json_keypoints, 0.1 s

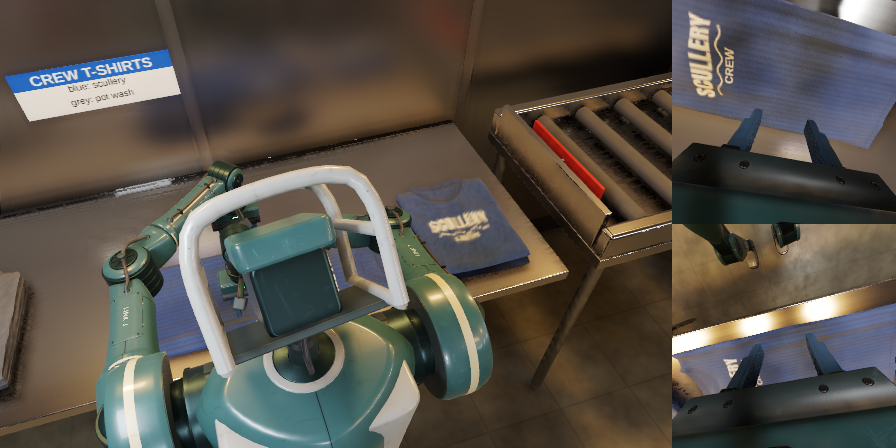R 379 45 993, 0 -1 -100, 5 100 -1, 60. L 583 37 991, 0 0 -100, 5 100 0, 60. Base. Camera -301 43 1925, 66 -19 -72, -31 -95 -4
{"right": {"points": [378.6, 46.0, 1113.3, 376.5, 5.6, 993.5, 380.7, 85.1, 993.1]}, "left": {"points": [582.3, 36.5, 1110.6, 584.7, 76.5, 990.8, 581.0, -3.0, 990.5]}, "base": [0.0, 0.0, 0.000]}

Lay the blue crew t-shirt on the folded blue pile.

{"right": {"points": [378.5, 46.0, 1113.3, 376.5, 5.7, 993.5, 380.6, 85.1, 993.1]}, "base": [4.4, -2.3, 0.000]}
